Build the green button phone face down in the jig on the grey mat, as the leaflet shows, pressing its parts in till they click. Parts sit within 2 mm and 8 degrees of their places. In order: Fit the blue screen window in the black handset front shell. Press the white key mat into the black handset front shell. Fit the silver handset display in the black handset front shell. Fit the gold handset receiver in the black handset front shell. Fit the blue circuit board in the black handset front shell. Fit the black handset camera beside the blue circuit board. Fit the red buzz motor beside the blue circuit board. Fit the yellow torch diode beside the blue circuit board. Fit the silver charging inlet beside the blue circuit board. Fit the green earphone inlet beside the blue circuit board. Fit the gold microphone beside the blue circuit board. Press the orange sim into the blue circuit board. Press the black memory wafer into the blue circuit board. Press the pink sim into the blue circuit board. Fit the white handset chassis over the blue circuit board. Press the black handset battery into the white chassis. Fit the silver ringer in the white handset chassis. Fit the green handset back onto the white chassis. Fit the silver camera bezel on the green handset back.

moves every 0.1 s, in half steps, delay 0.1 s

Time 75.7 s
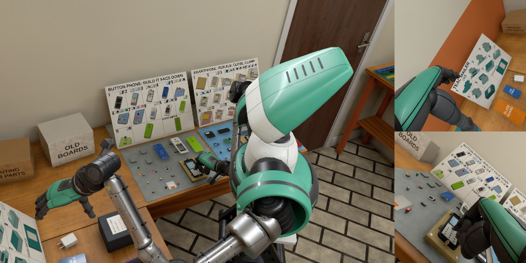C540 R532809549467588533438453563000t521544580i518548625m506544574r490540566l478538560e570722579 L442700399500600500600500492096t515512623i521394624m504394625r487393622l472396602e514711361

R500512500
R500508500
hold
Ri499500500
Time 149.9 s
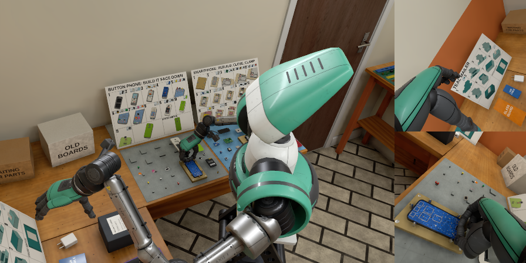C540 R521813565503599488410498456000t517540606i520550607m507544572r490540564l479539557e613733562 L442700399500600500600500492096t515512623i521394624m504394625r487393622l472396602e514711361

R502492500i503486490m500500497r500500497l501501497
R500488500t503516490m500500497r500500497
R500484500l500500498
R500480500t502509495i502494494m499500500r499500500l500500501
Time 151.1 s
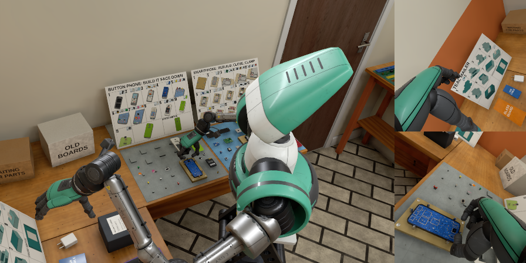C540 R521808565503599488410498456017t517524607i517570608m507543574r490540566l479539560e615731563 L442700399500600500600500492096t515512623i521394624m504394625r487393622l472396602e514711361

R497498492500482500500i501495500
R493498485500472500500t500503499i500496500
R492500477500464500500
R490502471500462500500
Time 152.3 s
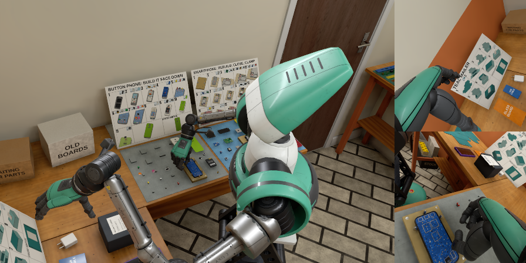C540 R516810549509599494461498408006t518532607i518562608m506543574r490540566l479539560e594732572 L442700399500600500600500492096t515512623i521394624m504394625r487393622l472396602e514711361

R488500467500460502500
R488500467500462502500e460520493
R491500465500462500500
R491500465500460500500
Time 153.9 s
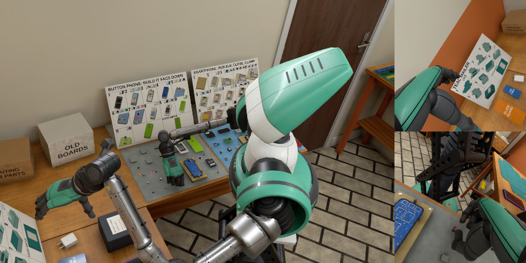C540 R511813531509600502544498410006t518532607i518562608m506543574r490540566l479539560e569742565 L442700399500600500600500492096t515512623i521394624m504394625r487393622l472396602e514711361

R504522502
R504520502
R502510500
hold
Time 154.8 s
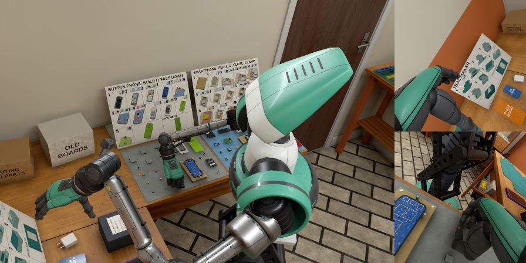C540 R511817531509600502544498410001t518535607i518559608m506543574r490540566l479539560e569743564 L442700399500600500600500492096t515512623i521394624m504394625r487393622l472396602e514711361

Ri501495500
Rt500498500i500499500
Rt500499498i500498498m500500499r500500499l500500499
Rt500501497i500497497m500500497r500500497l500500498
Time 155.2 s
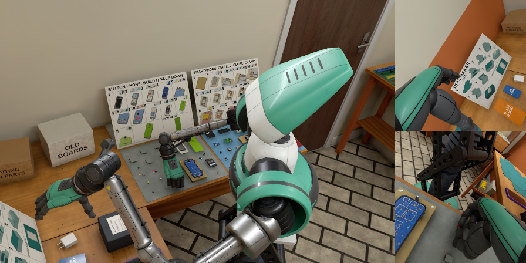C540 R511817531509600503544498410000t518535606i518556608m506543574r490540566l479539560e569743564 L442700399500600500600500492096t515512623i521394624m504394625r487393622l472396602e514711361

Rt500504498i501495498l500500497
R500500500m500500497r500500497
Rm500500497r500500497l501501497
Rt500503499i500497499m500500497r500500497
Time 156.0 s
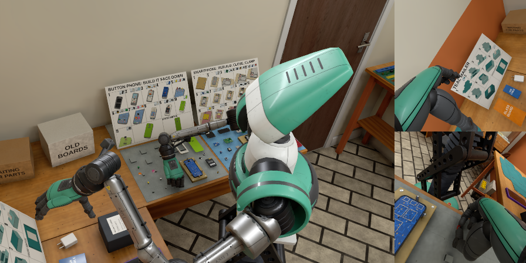C540 R511817531509600502544498410000t518534606i519556608m507543567r490540560l479540554e569743564 L442700399500600500600500492096t515512623i521394624m504394625r487393622l472396602e514711361

R500492500t501504498i501496498m500501499
R500488500
R500482500
R500484500
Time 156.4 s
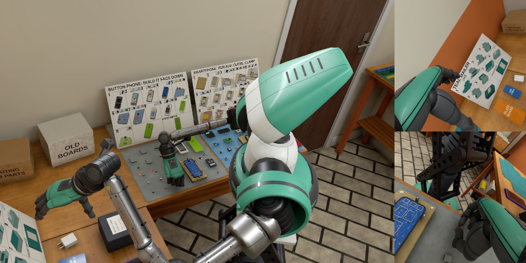C540 R511814531509600502544498410001t518534606i519556608m507544566r491541559l479541553e570742565 L442700399500600500600500492096t515512623i521394624m504394625r487393622l472396602e514711361

hold
hold
hold
R503482510
R506468523498502500500
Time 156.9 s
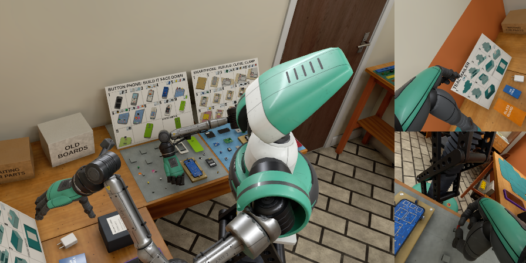C540 R511813531509600502544498410001t518534606i519556608m507544566r491541559l479541553e570741566 L442700399500600500600500492096t515512623i521394624m504394625r487393622l472396602e514711361

R511470545e519480519
R517482565
R522492582500502500500
R523498592
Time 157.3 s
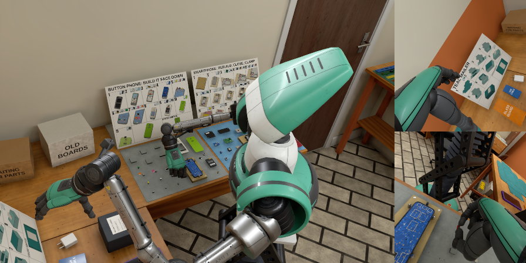C540 R513808539509600501543498410001t518534606i519556608m507544566r491541559l479541553e573738570 L442700399500600500600500492096t515512623i521394624m504394625r487393622l472396602e514711361

R522502588500502500500
R518508578500502500500
R514516555500502500500
R509524535
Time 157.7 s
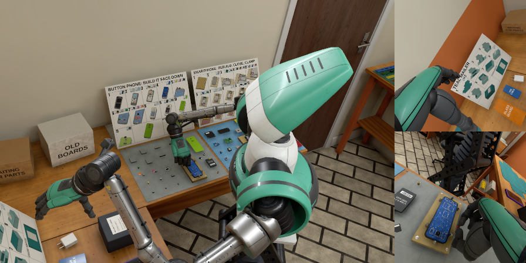C540 R518809559508600501541497409001t518534606i519555608m507544566r491541559l479541553e576732574 L442700399500600500600500492096t515512623i521394624m504394625r487393622l472396602e514711361

R505518514
hold
hold
R500498500
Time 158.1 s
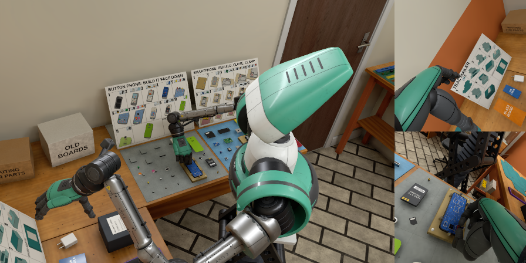C540 R519812562509600501541497409001t518534606i519555608m507544566r491541559l479541553e576732574 L441700399500600500600500492096t515512623i521394624m504394625r487393622l472396602e514711361

hold
hold
R500504500500502500500
R500508500
R500508498500502498500
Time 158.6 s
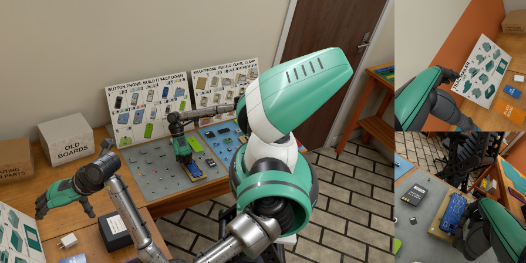C540 R519812562509600501541497409001t518534606i519555608m507544566r491541559l479541553e576732574 L442700399500600500600500492096t515512623i521394624m504394625r487393622l472396602e514711361

hold
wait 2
R500500500
R500502500500500502500
R500504500
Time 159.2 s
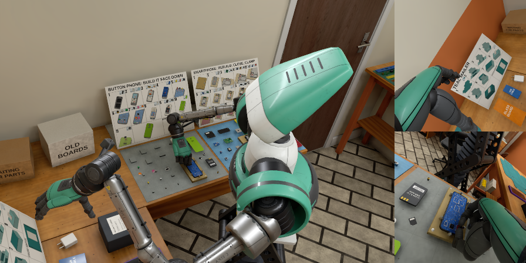C540 R519813561509600501540497408001t518534606i519555608m507544566r491541559l479541553e575733573 L442700399500600500600500492096t515512623i521394624m504394625r487393622l472396602e514711361

R500504502
hold
Rt500504498m500500499r499501499l500500499
Rt500505498i501495497
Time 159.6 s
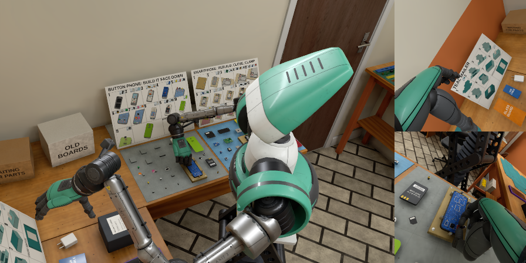C540 R519814562509600501540497408001t518534606i519556608m507544566r491541559l479541553e575733573 L442700399500600500600500492096t515512623i521394624m504394625r487393622l472396602e514711361

Rr499501498l500501499
R500502500m500500498r500501498l500501499
Rl500501499
hold
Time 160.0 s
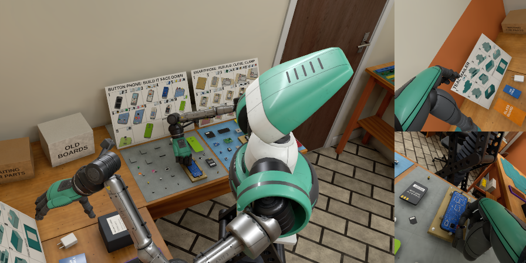C540 R519814561509600501540498408001t518534606i519556608m507544563r490543557l478542551e575733573 L442700399500600500600500492096t515512623i521394624m504394625r487393622l472396602e514711361

R502502500m500501499
hold
R500504500
R500502500
R500500500t500504499i500496498
R500498500t500501500i500499500
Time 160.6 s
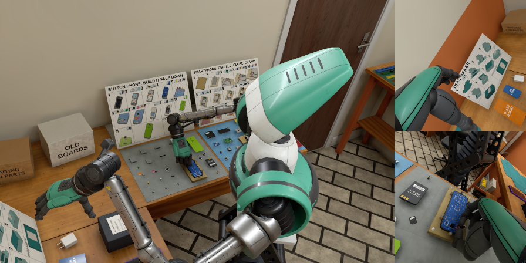C540 R519814561508600501540498408001t518534606i519556608m507545563r490543556l478542551e575733573 L442700399500600500600500492096t515512623i521394624m504394625r487393622l472396602e514711361

Rt500499500i500501500
Rt500498500
Rt500497501i500503500
Rt500496500i499506500m500499503r500499502l500499502
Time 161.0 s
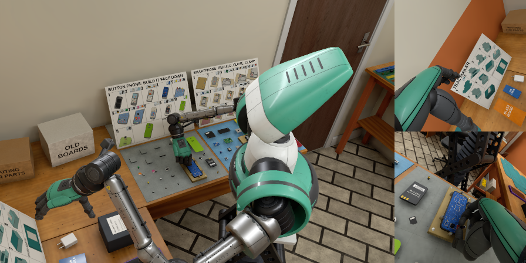C540 R519814562509600501540497408003t518533606i519556608m507545563r490543556l478542551e575733573 L442700399500600500600500492096t515512623i521394624m504394625r487393622l472396602e514711361

Rt500498500m500498507r500497503l500499503
Rm500498507r500498506l501498505
Rt500501500m500499507r500500504l500500503
R500498500m500500505r500500503l500500503
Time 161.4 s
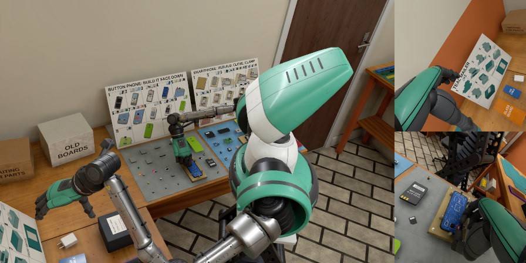C540 R519814561509600501540497408007t518531607i518562608m507543569r490540561l478540555e575733573 L442700399500600500600500492096t515512623i521394624m504394625r487393622l472396602e514711361

R500494500r500500502l500500502
R500490500r500500502
R500488500m499500501r500500502
Rr500500502l500500501
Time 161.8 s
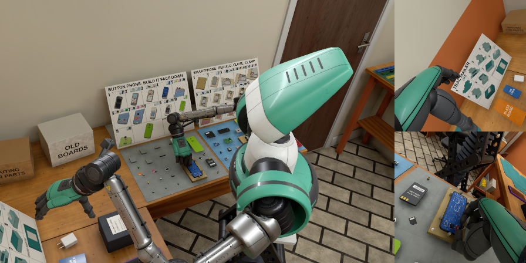C540 R519812562509600501540498408006t518532607i518562608m507543573r490540564l478540558e576732574 L442700399500600500600500492096t515512623i521394624m504394625r487393622l472396602e514711361

Rr500500502
hold
Rl501499501
R500498500t499503500i500497500
R500494498502496496500t499505500i500495500
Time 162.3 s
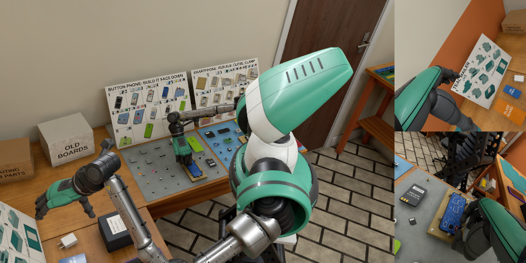C540 R519812562509600501540497408006t518532607i518562608m506543574r490540566l478540559e576732574 L442700399500600500600500492096t515512623i521394624m504394625r487393622l472396602e514711361

R500490498505492492500
R500496498t500503500i500495500
R500506500i501495500
R500510500500498500500i501495500
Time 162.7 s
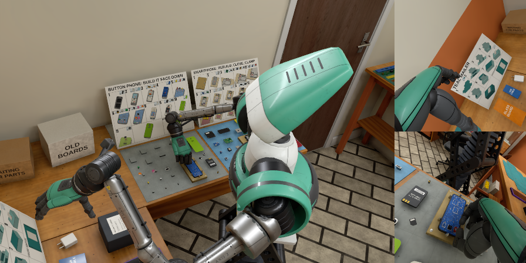C540 R519811561512599503543498410000t517537607i518557608m506543574r490540566l479539559e574732574 L441700399500600500600500492096t515512623i521394624m504394625r487393622l472396602e514711361

R500510500t501502500i501495500
R500508500t500503500i500496499
R500506500t500504500
R500506500t500504499
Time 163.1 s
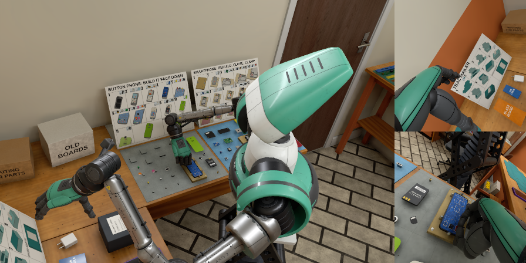C540 R519813561512599503544498410000t518538607i519552608m506543574r490540566l479539559e573733573 L442700399500600500600500492096t515512623i521394624m504394625r487393622l472396602e514711361

R500506500t500501499i500498499
Rt501506496i502492496m500501499r500500498l500500499
Rt502512492i503487491m501500497r500500497l500500497
R502498500t503516490i503484489l501500497
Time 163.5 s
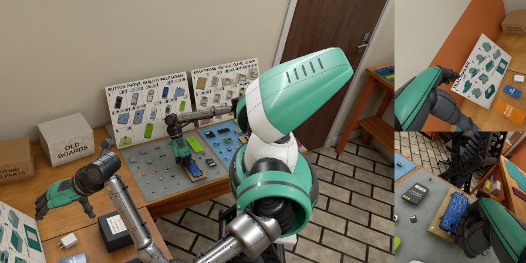C540 R519814561512599503544498410000t517540606i522550607m506543573r490540565l479539559e573734573 L442700399500600500600500492096t515512623i521394624m504394625r487393622l472396602e514711361

R502492500i501486490m500500497r500500497
R500486500m500500497r500500497l501501498
R500484500r500500498l500500498
R500480500t503508496i502494494m500499500r500500499l500500499
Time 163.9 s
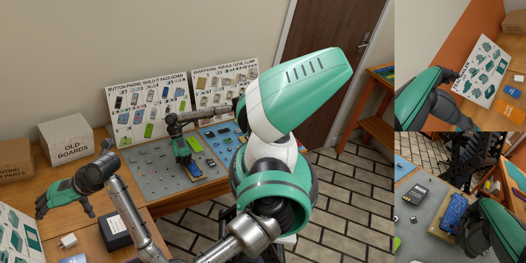C540 R519812561512599503544498410000t516541605i519550607m506543569r490540562l479540556e574732574 L442700399500600500600500492096t515512623i521394624m504394625r487393622l472396602e514711361

R500478500t502495500i499509499m500500502r500500502l500500502e506496502
Rt500486501i498515500m500500505l500499503
R500494500t500483502i498518501
Ri498513501r500500502l500500502
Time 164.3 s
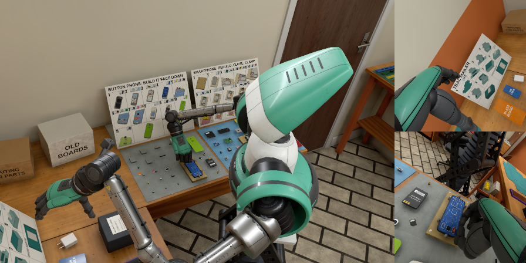C540 R519809561512599504544498410003t517533606i518560607m507543572r490540563l479539557e575732574 L442700399500600500600500492096t515512623i521394624m504394625r487393622l472396602e514711361

Rt500494500r500500502l500500502
Rr500500502
R500500498t501503500i501497500
R492498493t501505500i501495500r500500501
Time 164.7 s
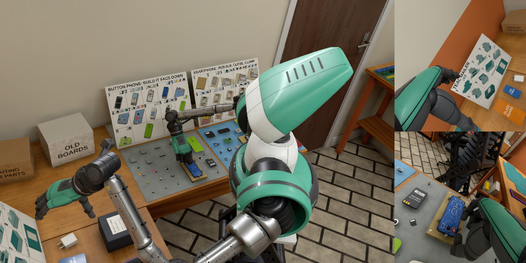C540 R519809561512599503544498410017t517524606i517570608m507543574r490540565l479539559e575732574 L442700399500600500600500492096t515512623i521394624m504394625r487393622l472396602e514711361

R483496485
R464496471i500495500
R449500458i500495500
R434502447500500502500t500501500
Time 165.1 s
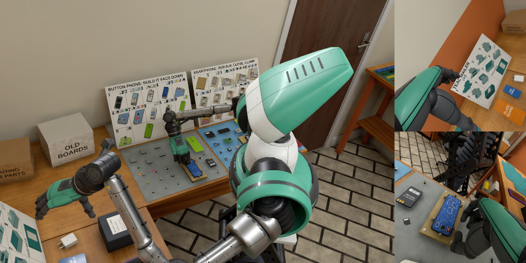C540 R514808557512599503544498410009t518529606i518564608m507543574r490540566l479539559e570735571 L442700399500600500600500492096t515512623i521394624m504394625r487393622l472396602e514711361

R426504440t500502500
R420502436498500502500t500502500i500499500
R420502436t500502499i501497499r500500499
R420502436500500504500t500501500i500500501r499500500
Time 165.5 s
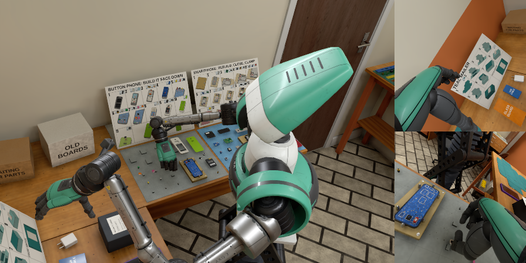C540 R498809545511599502544497410005t518531606i518561608m507543574r490540566l479539559e556740562 L442700399500600500600500492096t515512623i521394624m504394625r487393622l472396602e514711361

R424502436t500501499i500498499
R430504443t500501501i500501501r500500501
R439508451i500501500
R456516465500500502500
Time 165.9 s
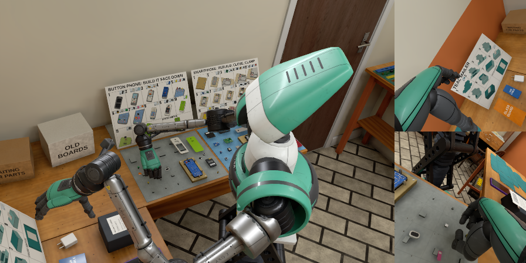C540 R483810532510599503544498410004t518533606i518560608m507543574r490540566l478539559e542741552 L442700399500600500600500492096t515512623i521394624m504394625r487393622l472396602e514711361

R474522478
R489516491
hold
hold
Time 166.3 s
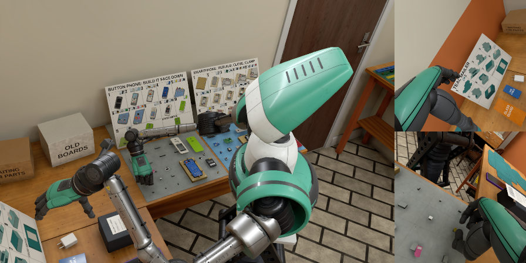C540 R478813528510600502544498410004t518533607i518561608m507543574r490540566l478539559e537741548 L441701399500600500600500492096t515512623i521394624m504394625r487393622l472396602e514711361

R502500500
R500502500
R502512500498500502500
R502520502
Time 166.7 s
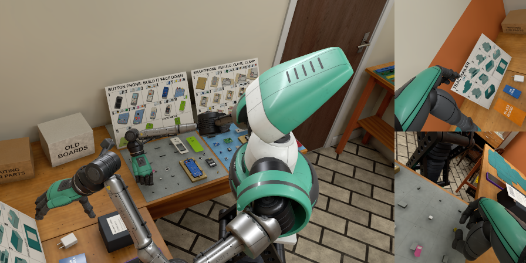C540 R478813528509600502544498410004t518533607i518561608m507543574r490540566l478539559e537741547 L442700399500600500600500492096t515512623i521394624m504394625r487393622l472396602e514711361

R502518502
R500510502
hold
hold
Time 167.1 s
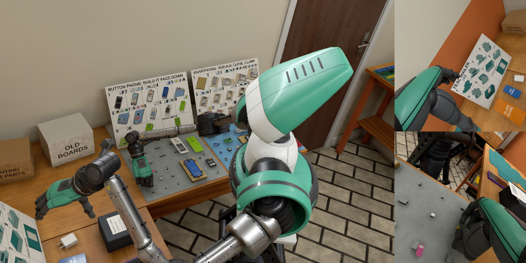C540 R478817529509600501544497410004t518533607i518561608m507543574r490540566l478539559e537741546 L441700399500600500600500492096t515512623i521394624m504394625r487393622l472396602e514711361

hold
R500500500t500505500i500495500
hold
Ri501495500
Ri501495500
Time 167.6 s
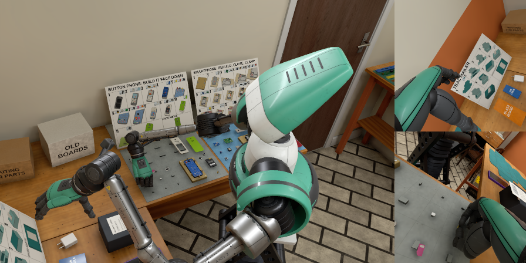C540 R478817529509600501544498410000t518537607i519557608m507543574r490540566l478539559e537741546 L442700399500600500600500492096t515512623i521394624m504394625r487393622l472396602e514711361

Rt500497499i500499499
Rt500499498i500497498m500500499r500500499l500500499
Rt500501498m500500497r500500497l501500497
Rt501504498i501496498
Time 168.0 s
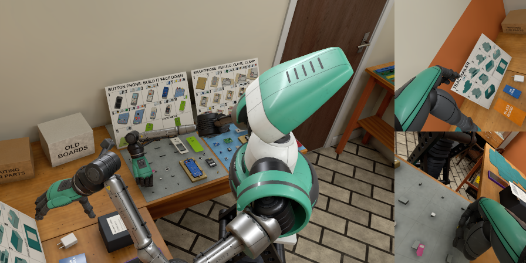C540 R478817529509600501544498410000t518536606i519554607m507543573r490540565l479539558e537741546 L442700399500600500600500492096t515512623i521394624m504394625r487393622l472396602e514711361

Rm500500497r500500497l501501497
Rm500500497r500500497l501501497
Rt500504498m500500497r500500497
Ri500496498m500500497r500500497l500500498
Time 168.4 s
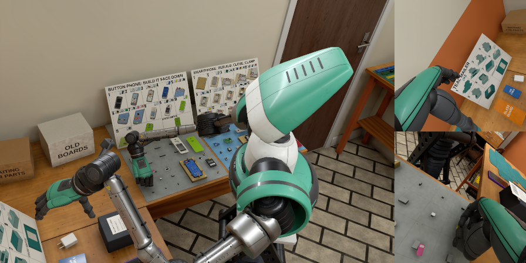C540 R478817529509600501544498410000t518536606i519554607m507543569r490540561l479540555e537741546 L442700399500600500600500492096t515512623i521394624m504394625r487393622l472396602e514711361

R500498500m500500497r500500497l500500498
hold
R500494500m500500497r500501498l500501498
R500492500
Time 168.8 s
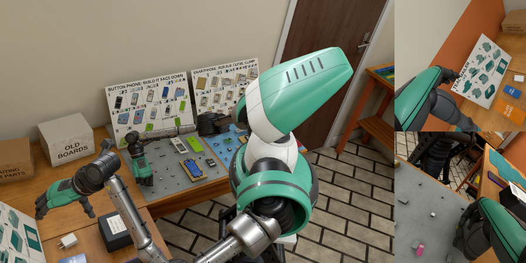C540 R478816528509600501544498410000t518536606i519554607m507543565r490540558l479540552e537741547 L441700399500600500600500492096t515512623i521394624m504394625r487393622l472396602e514711361

R500488500t500503499i500497499m500501498
R502482500t500502499i500498499m500501501r499502500l500501501
R502484500m500501502r499501501l500500502
Rm500500503r500501502
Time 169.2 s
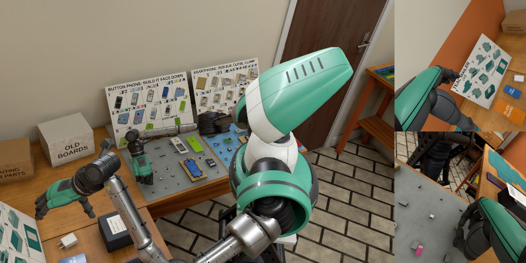C540 R478813529508600502544498410000t518536606i519554608m507544565r490542558l478541553e538741548 L442700399500600500600500492096t515512623i521394624m504394625r487393622l472396602e514711361

R500498500r500500502
hold
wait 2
R510486507
R521474516
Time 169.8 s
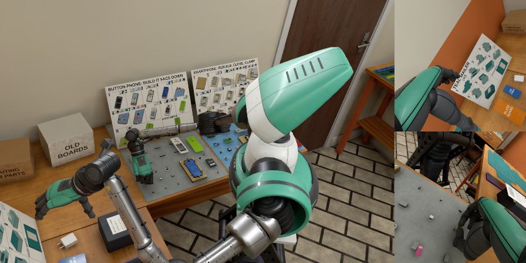C540 R478813529509600501544498410000t518536606i519554608m507544567r490542560l478541554e539741549 L441700399500600500600500492096t515512623i521394624m504394625r487393622l472396602e514711361

R542474533e549508540
R559482546
R576490560t500503499i500497499
R585494566i501496498r500500499
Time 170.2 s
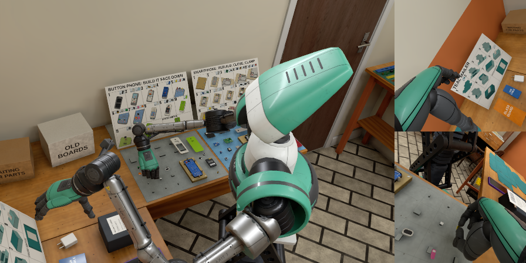C540 R488808536508600502544498410000t518536606i519554608m507544567r490542560l478541554e551742559 L441701399500600500600500492096t515512623i521394624m504394625r487393622l472396602e514711361

R591498569t501504499m500500499
R591500569t501504498m500501498r500501498l500500499
R589502569t501505498r500501498l500501498
R587504569i501495497m500501498r500501498e571466537
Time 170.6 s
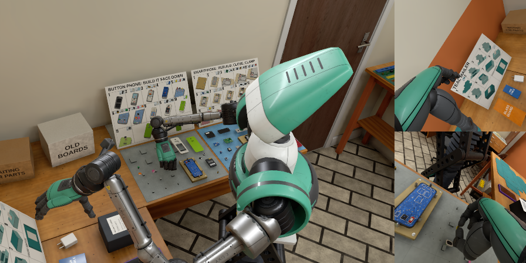C540 R506808550508600502544498410000t518536606i519554608m507545565r490542559l478541553e568736570 L442700399500600500600500492096t515512623i521394624m504394625r487393622l472396602e514711361

R580506564m500500498r500501498
R570508553
R551516540
R532520524
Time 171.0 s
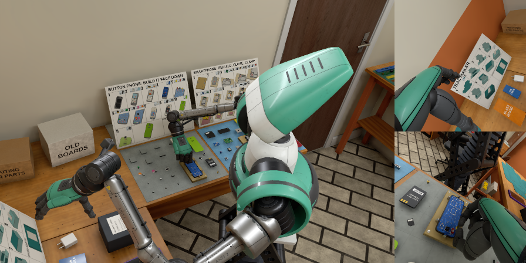C540 R522810563508600501544498410000t518536607i519554608m507545563r490543557l478542552e579730576 L442700399500600500600500492096t515512623i521394624m504394625r487393622l472396602e514711361

R513514511
hold
R500500500
hold
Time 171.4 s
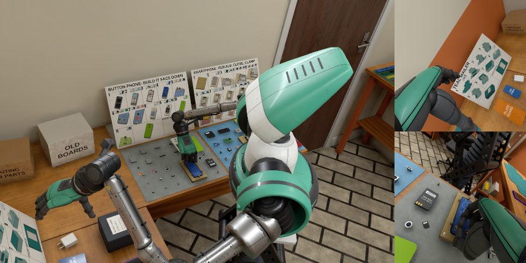C540 R524812565509600501544497410000t518536607i519554608m507545563r490543557l478542552e579730576 L441701399500600500600500492096t515512623i521394624m504394625r487393622l472396602e514711361

hold
R500504498
R498506498
R498506498
hold
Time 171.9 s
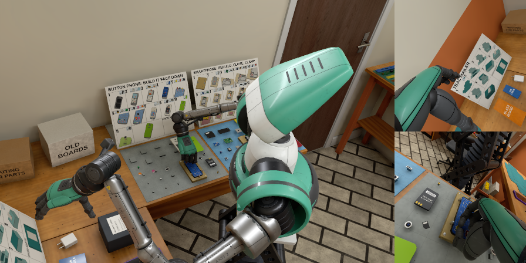C540 R524813565509600501544497410000t518536607i519554608m507545563r490543557l478542552e579730575 L442700399500600500600500492096t515512623i521394624m504394625r487393622l472396602e514711361

hold
hold
R500502500502498498500
hold
R500504500
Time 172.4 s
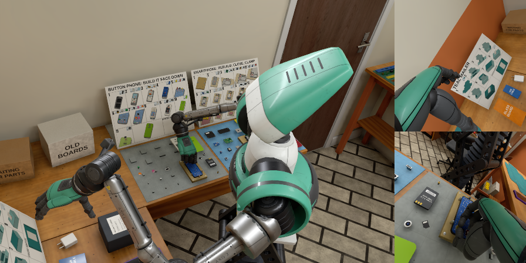C540 R524813565509600502544498410000t518536607i519554608m507545563r490543557l478542552e579730575 L442700399500600500600500492096t515512623i521394624m504394625r487393622l472396602e514711361

hold
hold
R500502502
hold
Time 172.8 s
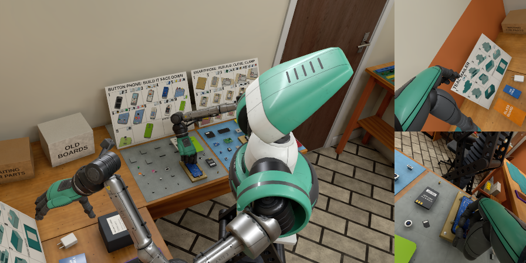C540 R524814565509600502545498411000t518536607i519554608m507545563r490543557l478542552e578731575 L442700399500600500600500492096t515512623i521394624m504394625r487393622l472396602e514711361

R500502500
hold
hold
hold
R502502500
